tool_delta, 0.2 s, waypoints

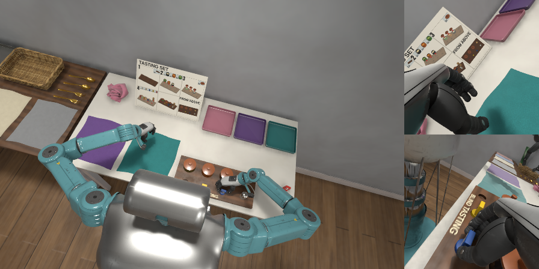R 228 1176 271, -12 95 -28, -96 -3 29, 24, tips 16 27 124, 21 66 126, 4 66 125. L -179 1069 524, 0 100 0, -50 0 -87, 41, tips 15 -19 124, 21 -74 125, 4 -75 125. Base. Camera 2051, 9 89 46, 100 -10 0

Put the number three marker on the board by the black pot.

R500500500500500500502t500498500i500501500m500501500 L500500500500500500499t500500500i500499500m500500500
